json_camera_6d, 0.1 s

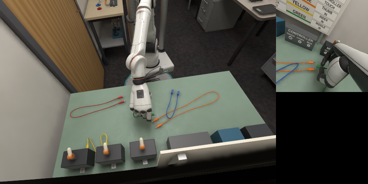R 66 126 733, 24 65 72, -6 75 -66, 0, tips 25 52 155, 26 79 157, 9 64 89, -14 61 79, -31 59 73. Base. Camera 748, -9 -56 -82
{"arm": {"position": [0.066, 0.126, 0.733], "rotation": [0.969, -0.111, -0.220, -0.063, 0.751, -0.658], "gripper": 0.000, "thumb": [0.025, 0.052, 0.155], "index": [0.026, 0.079, 0.157], "middle": [0.009, 0.064, 0.089], "ring": [-0.014, 0.061, 0.079], "little": [-0.031, 0.059, 0.073]}, "base": [0.000, 0.000, 0.000]}

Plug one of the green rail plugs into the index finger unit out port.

{"arm": {"position": [0.053, 0.136, 0.729], "rotation": [0.959, 0.009, -0.282, -0.199, 0.730, -0.654], "gripper": 0.000, "thumb": [0.026, 0.060, 0.151], "index": [0.027, 0.071, 0.153], "middle": [0.009, 0.064, 0.089], "ring": [-0.014, 0.061, 0.079], "little": [-0.030, 0.059, 0.073]}, "base": [0.000, 0.000, 0.000]}
